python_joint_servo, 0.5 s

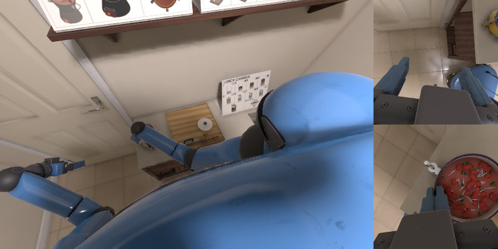R joints -32 17 80 -1 -76 2, 543 68 150, 31 18 -93, 50 -86 0, 5. L joints 33 13 109 23 -108 -52, 503 394 278, 37 -20 -91, -48 -88 0, 94. Torso joints 806. Base. Camera 89 -32 935, 43 -25 -87, -49 -87 0
right.servo_j([-0.555, 0.303, 1.397, -0.012, -1.334, 0.028])
right.gripper.move(0.005)
left.servo_j([0.584, 0.223, 1.903, 0.406, -1.883, -0.908])
left.gripper.move(0.094)
torso.move(0.806)
base.move(0.000, 0.000, 0.000)

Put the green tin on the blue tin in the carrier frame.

right.servo_j([-0.555, 0.304, 1.389, -0.013, -1.328, 0.028])
right.gripper.move(0.020)
